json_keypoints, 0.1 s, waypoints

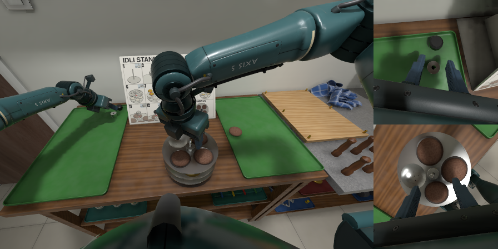R 372 -40 172, 19 -16 -97, -64 -77 0, 60. L 707 298 59, 58 -21 -79, -35 -94 0, 39. Base. Camera 111 -8 479, 72 -8 -69, -11 -99 0
{"right": {"points": [349.3, -20.7, 288.5, 398.1, -8.9, 172.3, 346.7, -70.4, 172.2]}, "left": {"points": [637.5, 323.1, 154.2, 696.5, 270.2, 59.4, 717.0, 325.9, 59.6]}, "base": [0.0, 0.0, 0.000]}

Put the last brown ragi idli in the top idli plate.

{"right": {"points": [403.9, -110.5, 262.3, 468.6, -109.4, 152.8, 414.5, -174.0, 152.6]}, "left": {"points": [637.5, 324.0, 153.5, 696.7, 270.1, 59.3, 717.3, 326.4, 59.1]}, "base": [0.4, -0.6, 0.001]}
